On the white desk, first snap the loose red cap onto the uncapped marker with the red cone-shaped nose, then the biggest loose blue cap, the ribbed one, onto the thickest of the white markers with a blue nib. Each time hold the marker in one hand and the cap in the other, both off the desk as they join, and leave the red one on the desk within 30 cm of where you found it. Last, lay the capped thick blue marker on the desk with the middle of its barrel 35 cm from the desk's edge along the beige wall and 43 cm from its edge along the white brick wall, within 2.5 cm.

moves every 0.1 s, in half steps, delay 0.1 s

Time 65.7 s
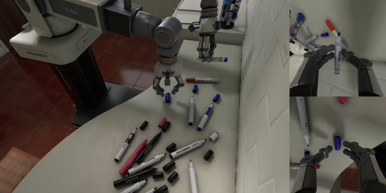C549 R512623363501600500400501507026t500478646i512521647m488521647e489558374 L554609392501588452568534565014t500516645i512485646m488485646e533554436

L497498501
hold
L497500501
R498498499
L498498499
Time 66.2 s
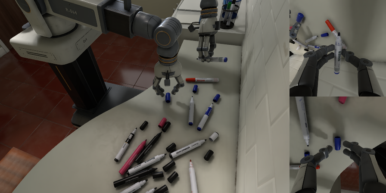C549 R512623363501600500400501507026t500478646i512521647m488521647e489558374 L553609392501588452568534565014t500516645i512485646m488485646e532554436

hold
hold
hold
R499504502500504500500 L497498501
R501512503499508502500
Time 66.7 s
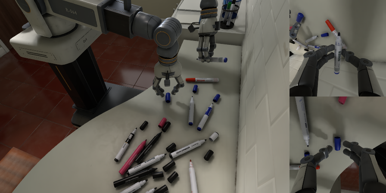C549 R512624363500600500400500508026t500478646i512521647m488521647e489559374 L553609392501588452568534565014t500516645i512485646m488485646e532554436

R503518503
R501518503
R500516500
R498514499
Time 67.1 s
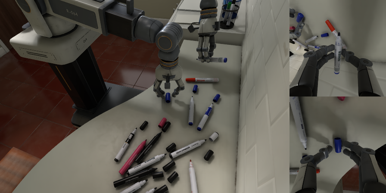C549 R512628363500600500401500510026t500478646i512521647m488521647e490562374 L553609392501588452568534565014t500516645i512485646m488485646e532554436

R497512501
R497508501
R499506502
R500504500
